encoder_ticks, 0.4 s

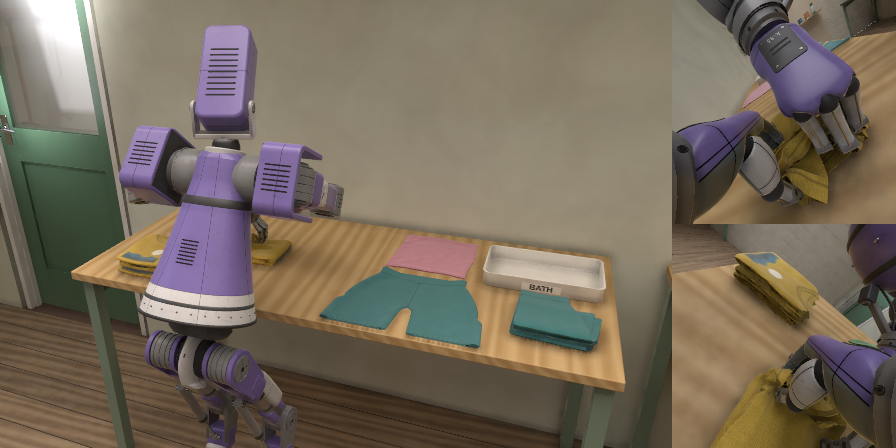R joints 86 0 -90 75 73 -56 -21, 402 186 26, 2 -13 -99, -8 99 -14, 5, tips 16 39 122, 21 59 125, 4 59 124, -13 56 122. L joints 71 50 -65 75 115 -58 -81, 495 199 22, 2 -17 -99, -12 98 -17, 60, tips 15 -9 124, 21 -84 125, 4 -84 125, -12 -84 122. Torso joints 456. Base. Camera -1122 -771 879, 85 34 -39, 37 -93 -1
3023,2043,1025,2903,2882,1413,1804,5,16,39,122,21,59,125,4,59,124,-13,56,122,2853,2617,1307,2899,3361,1384,1121,60,15,-9,124,21,-84,125,4,-84,125,-12,-84,122,456,0,0,2048

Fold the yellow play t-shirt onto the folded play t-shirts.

3023,2042,1026,2900,2884,1413,1801,0,17,53,117,20,48,121,4,55,122,-13,55,122,2847,2609,1308,2885,3365,1383,1109,60,15,-10,124,21,-83,125,4,-83,125,-12,-84,122,456,0,0,2048
